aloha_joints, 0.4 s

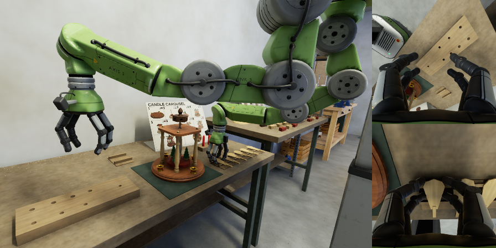R joints -15 -21 62 49 145 109 -109, 448 -98 779, -1 0 -100, -1 -100 0, 32, tips 18 -24 146, 18 24 146, -18 25 146, -18 -25 146. L joints 41 -2 79 33 124 143 -55, 431 504 980, 0 -1 -100, 74 67 0, 63, tips 19 39 146, 18 -39 147, -18 -39 147, -18 38 146. Torso joints 744. Base. Camera -91 635 1160, 71 -67 -22, -68 -74 5
[0.721, -0.032, 1.379, 0.579, 2.159, 2.502, -0.965, 0.50, 0.019, 0.039, 0.146, 0.018, -0.039, 0.147, -0.018, -0.039, 0.147, -0.018, 0.038, 0.146, -0.263, -0.375, 1.085, 0.852, 2.529, 1.904, -1.909, 0.26, 0.018, -0.024, 0.146, 0.018, 0.024, 0.146, -0.018, 0.025, 0.146, -0.018, -0.025, 0.146, 0.744, 0.000, 0.000, 0.000]

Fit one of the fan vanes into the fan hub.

[0.721, -0.032, 1.379, 0.580, 2.159, 2.502, -0.965, 0.49, 0.019, 0.039, 0.146, 0.018, -0.039, 0.147, -0.018, -0.039, 0.147, -0.018, 0.039, 0.146, -0.264, -0.381, 1.094, 0.855, 2.524, 1.914, -1.913, 0.12, 0.018, -0.017, 0.144, 0.018, 0.014, 0.143, -0.018, 0.013, 0.143, -0.018, -0.013, 0.143, 0.744, 0.000, 0.000, 0.000]
